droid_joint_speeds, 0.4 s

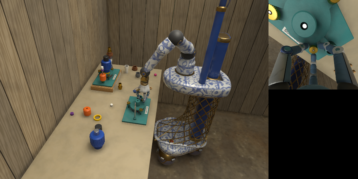R joints -66 49 -34 119 58 30 62, 371 234 68, 0 0 -100, 27 -96 0, 33, tips 0 -24 146, 20 12 146, -22 14 147. Torso joints 594. Base. Camera 293 1491 1042, 10 -81 -57, -99 -14 3

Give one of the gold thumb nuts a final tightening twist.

[-0.12, -0.20, -0.19, -0.05, -0.36, 0.21, 0.00, 0.77, 0.000, -0.003, 0.003, 0.002, 0.000, 0.001, 0.000, -0.002, 0.000, 0.000, 0.000, 0.000, 0.000]
